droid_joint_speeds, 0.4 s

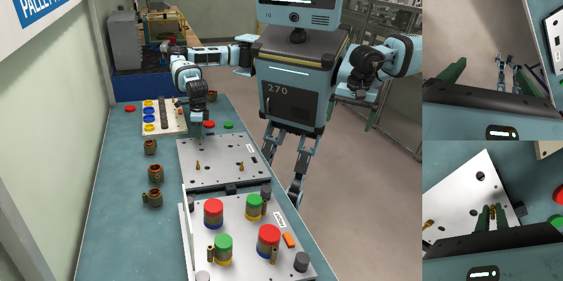R joints 116 49 -98 108 -89 85 -61, 477 -240 950, -1 0 -100, -87 -50 1, 15. L joints -4 123 45 123 122 -85 51, 373 294 1127, 0 0 -100, 0 -100 0, 110. Torso joints 442. Base. Camera 1296 372 1589, -69 -46 -55, -55 83 0

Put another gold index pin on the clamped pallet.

[-0.03, -0.12, 0.01, -0.11, -0.01, -0.01, 0.02, 1.00, 0.00, 0.00, 0.00, 0.00, 0.00, 0.00, 0.00, 0.00, 0.000, 0.000, 0.000, 0.000]
